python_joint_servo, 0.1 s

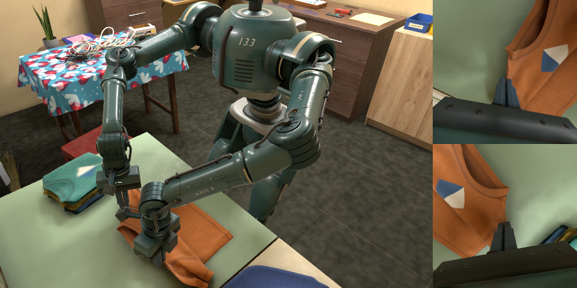R joints 84 5 -107 62 -89 67 -6, 541 6 47, 7 5 -100, 90 -44 4, 3. L joints 89 33 -114 72 97 -62 -34, 561 218 48, 6 -5 -100, -95 -30 -4, 3. Torso joints 394. Base. Camera 747 640 738, -53 -59 -61, -75 67 -1
right.servo_j([1.459, 0.079, -1.867, 1.074, -1.555, 1.173, -0.103])
right.gripper.move(0.003)
left.servo_j([1.549, 0.571, -1.992, 1.256, 1.696, -1.081, -0.600])
left.gripper.move(0.003)
torso.move(0.394)
base.move(0.000, 0.000, 0.000)

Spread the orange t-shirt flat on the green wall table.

right.servo_j([1.511, 0.141, -1.851, 1.206, -1.576, 1.149, -0.086])
right.gripper.move(0.006)
left.servo_j([1.600, 0.660, -1.970, 1.388, 1.671, -1.065, -0.584])
left.gripper.move(0.005)
